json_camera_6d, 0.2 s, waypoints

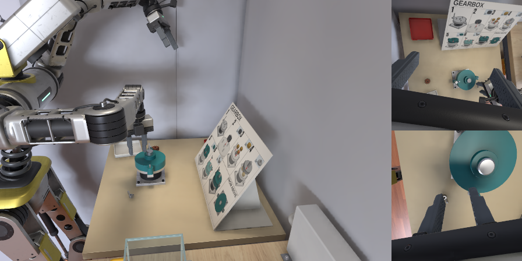R -208 68 1011, -3 90 44, 89 -18 42, 38. L -97 -334 1102, 48 88 9, -18 20 -96, 110. Base. Camera 655, 3 -90 -43
{"right": {"position": [-0.208, 0.068, 1.011], "rotation": [-0.451, -0.403, 0.796, 0.892, -0.177, 0.416], "gripper": 0.038}, "left": {"position": [-0.097, -0.334, 1.102], "rotation": [0.861, -0.442, -0.252, -0.181, 0.198, -0.963], "gripper": 0.110}, "base": [0.000, 0.000, 0.000]}

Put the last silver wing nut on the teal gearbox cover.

{"right": {"position": [-0.226, 0.140, 0.960], "rotation": [-0.768, -0.298, 0.567, 0.640, -0.317, 0.700], "gripper": 0.038}, "left": {"position": [-0.097, -0.334, 1.102], "rotation": [0.861, -0.442, -0.252, -0.181, 0.199, -0.963], "gripper": 0.110}, "base": [-0.001, 0.000, 0.000]}
